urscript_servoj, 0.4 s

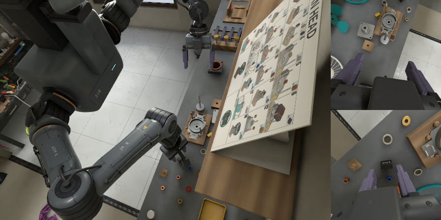R joints 107 33 -114 117 -71 7 18, 419 -152 72, 0 0 -100, 45 89 0, 46. L joints 119 66 -105 127 -62 25 80, 412 189 219, 9 -49 -87, -98 -18 0, 94. Torso joints 456. Base. Camera 631 -364 907, -34 40 -85, 91 36 -20
servoj([1.8725, 0.5840, -1.9865, 2.0371, -1.2417, 0.1183, 0.3167]) # right
rq_move(131) # right
servoj([2.0757, 1.1532, -1.8264, 2.2119, -1.0852, 0.4277, 1.3955]) # left
rq_move(0) # left
set_torso([0.456])
set_base([0.000, 0.000, 0.0000])

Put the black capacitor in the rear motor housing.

servoj([1.8224, 0.5791, -2.0051, 2.0190, -1.2110, 0.0603, 0.3143]) # right
